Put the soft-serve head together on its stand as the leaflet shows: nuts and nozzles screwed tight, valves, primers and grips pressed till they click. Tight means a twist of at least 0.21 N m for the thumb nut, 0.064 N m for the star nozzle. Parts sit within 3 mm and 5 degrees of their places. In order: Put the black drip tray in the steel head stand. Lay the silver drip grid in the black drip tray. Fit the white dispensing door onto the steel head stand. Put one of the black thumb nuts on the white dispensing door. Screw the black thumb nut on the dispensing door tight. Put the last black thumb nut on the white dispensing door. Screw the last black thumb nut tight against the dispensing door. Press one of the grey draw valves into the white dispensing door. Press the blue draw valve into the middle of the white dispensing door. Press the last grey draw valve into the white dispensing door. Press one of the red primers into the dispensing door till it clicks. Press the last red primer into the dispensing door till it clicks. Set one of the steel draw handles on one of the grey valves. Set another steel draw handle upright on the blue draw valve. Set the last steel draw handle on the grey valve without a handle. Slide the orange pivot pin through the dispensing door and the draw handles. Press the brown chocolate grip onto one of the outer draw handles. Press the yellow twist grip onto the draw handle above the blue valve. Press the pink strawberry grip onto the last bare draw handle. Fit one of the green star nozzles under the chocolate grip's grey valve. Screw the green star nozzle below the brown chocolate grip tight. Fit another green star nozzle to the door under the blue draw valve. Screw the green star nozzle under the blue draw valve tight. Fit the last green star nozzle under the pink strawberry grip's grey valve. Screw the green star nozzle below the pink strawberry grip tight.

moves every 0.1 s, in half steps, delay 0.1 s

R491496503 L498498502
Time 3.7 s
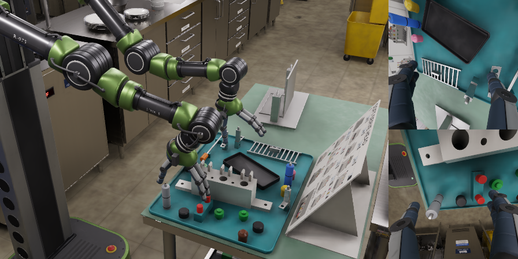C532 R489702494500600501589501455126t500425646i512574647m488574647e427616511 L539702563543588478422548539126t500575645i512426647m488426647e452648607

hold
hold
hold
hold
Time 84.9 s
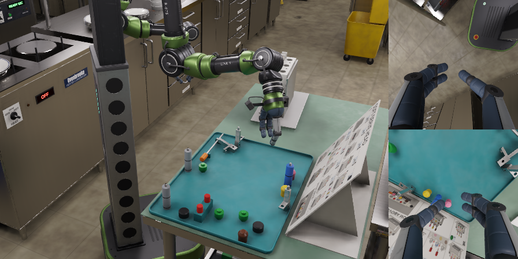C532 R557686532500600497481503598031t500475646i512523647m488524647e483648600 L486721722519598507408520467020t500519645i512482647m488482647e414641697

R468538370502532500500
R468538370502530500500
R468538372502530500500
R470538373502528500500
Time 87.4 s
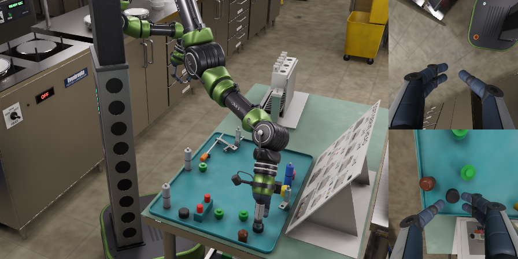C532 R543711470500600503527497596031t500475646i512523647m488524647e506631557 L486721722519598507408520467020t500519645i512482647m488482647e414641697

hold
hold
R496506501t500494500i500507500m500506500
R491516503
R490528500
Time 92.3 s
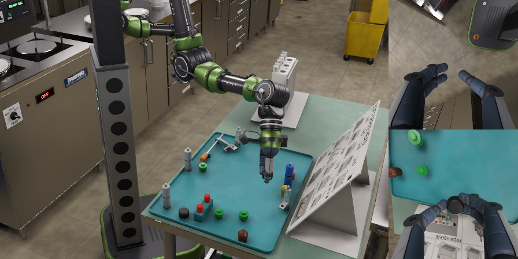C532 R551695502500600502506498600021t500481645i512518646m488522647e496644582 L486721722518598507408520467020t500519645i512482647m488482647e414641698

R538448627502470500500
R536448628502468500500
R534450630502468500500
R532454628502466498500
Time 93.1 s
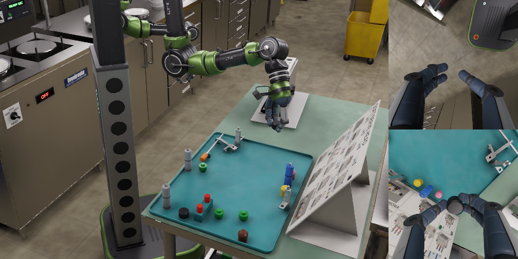C532 R563678545499600502468498595021t500481645i512518646m488522647e486647599 L486721722519598507408520467020t500519645i512482647m488482647e414641698

R540454629502464498500
R538454629502464498500
R536456628504464501500
R534456628504464501500
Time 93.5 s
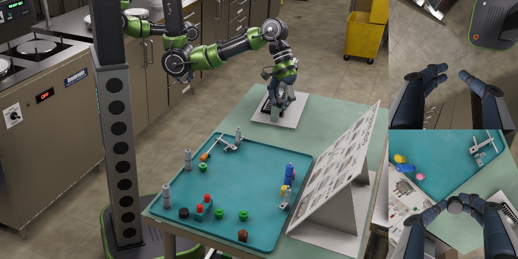C532 R570671567499600502450497586021t500481645i512518646m488522647e485648601 L486721722519598507408520467020t500519645i512482647m488482647e414641698

R534458630504464501500
R535458634502464500500
R537462635502466500500
R541464635502466498500
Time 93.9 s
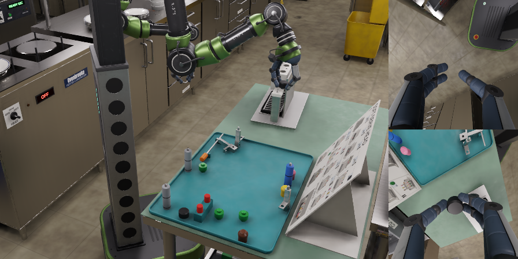C532 R576664589498600503433497574021t500481645i512517646m488522647e488647603 L486721722519598507408520467020t500519645i512482647m488482647e414641698

R541466633504466499500i500492498m500487496
R541468633504466501500
R541470635502466500500
R540472637502466500500
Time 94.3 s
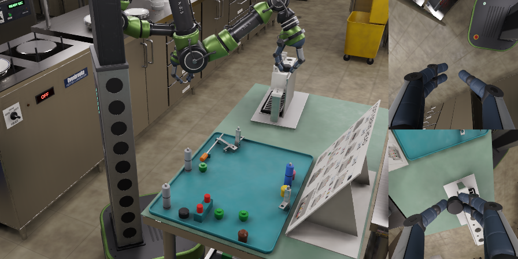C532 R583658612497600503419496559021t500482645i512518646m488522647e496646606 L486721722519598507408520467020t500519645i512482647m488482647e414641698

R540476639502466500500
R540480637502468500500
R541484635502468498500
R539488633502470498500
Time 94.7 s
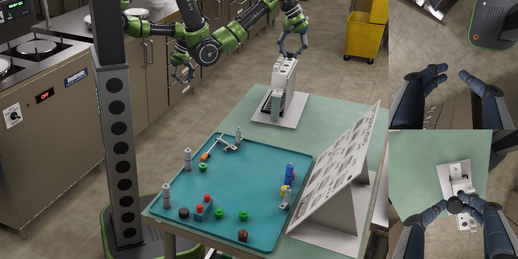C532 R590655635496600502409495542021t500482645i512518646m488522647e506643613 L487721722519598507408520467020t500519645i512482647m488482647e414641698

R539494631502470500500
R541502631502472500500
R540516629504472501500
R539530625504474499500
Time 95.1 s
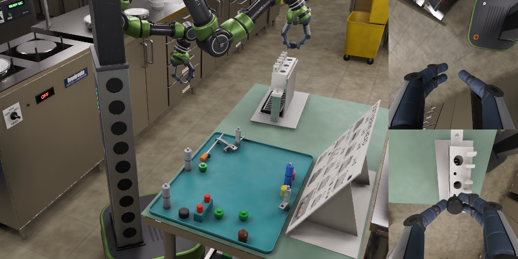C532 R597654658495600502403495525021t500482645i512518646m488522647e515638623 L486721722519598507408520467020t500519645i512482647m488482647e414641697

R534550616502476498500
R528568605502478498500
R520586581502484498500
R511596555502490498500
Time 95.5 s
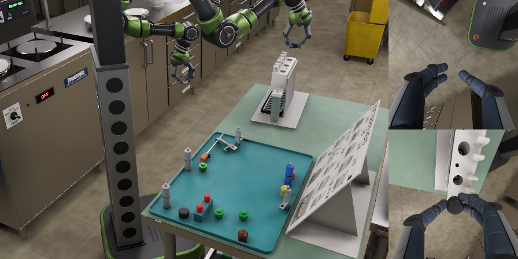C532 R603663678495600502401494511021t500482645i512517646m488522647e520633631 L486721723519598507408520467020t500519645i512482647m488482647e414641697

R505592529
R500576512
R500548502
hold
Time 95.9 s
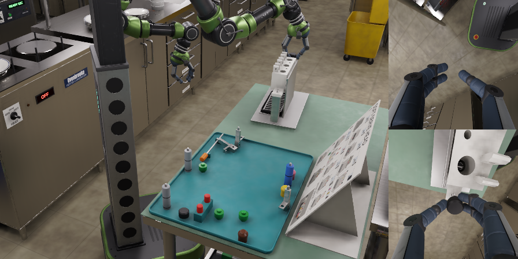C532 R604678684495600502401494508021t500482645i512517646m488522647e520632634 L486721723519598507408520467020t500519645i512482647m488482647e414641697

Rt500508497i500495498m500490496
hold
hold
Rt500509497m500490497
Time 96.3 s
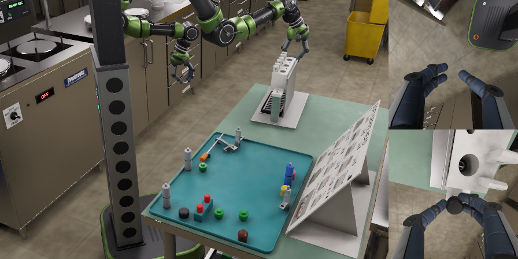C532 R604680684495600502400495508022t500481645i512517646m488521646e520633633 L486721723519598507408520467020t500519645i512482647m488482647e414641697

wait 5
R497500495
hold
hold
R498498498
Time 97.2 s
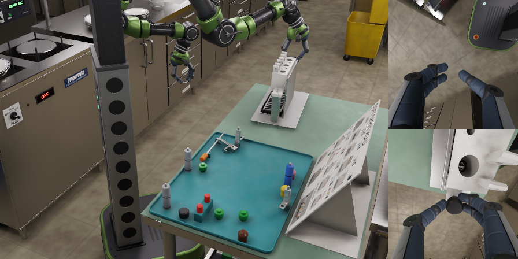C532 R604680684495600502400495508022t500481645i512517646m488522646e520633633 L486721723519598507408520467020t500519645i512482647m488482647e414641697

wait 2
R498500500500500498500
R497502504501500494500
R497504504
R498506502499500494500
